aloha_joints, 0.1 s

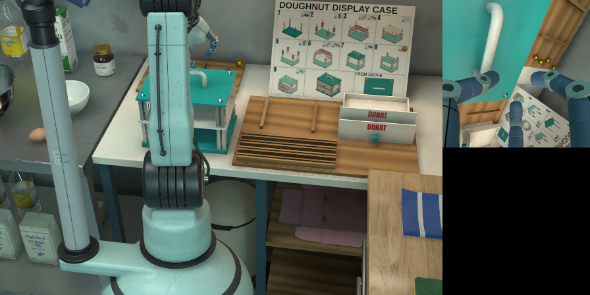R joints -9 5 109 -10 33 28, 513 63 250, 44 -1 -90, 88 -19 43, 44, tips 0 -32 146, 25 14 147, -25 14 147. Torso joints 280. Base. Camera -945 -283 1088, 77 15 -61, 17 -99 -3
[-0.164, 0.087, 1.901, -0.183, 0.583, 0.483, 0.31, 0.000, -0.032, 0.146, 0.025, 0.014, 0.147, -0.025, 0.014, 0.147, 0.280, 0.000, 0.000, 0.000]

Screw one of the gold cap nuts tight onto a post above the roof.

[-0.162, 0.086, 1.900, -0.177, 0.584, 0.479, 0.21, 0.000, -0.028, 0.145, 0.019, 0.011, 0.145, -0.019, 0.011, 0.145, 0.280, 0.000, 0.000, 0.000]
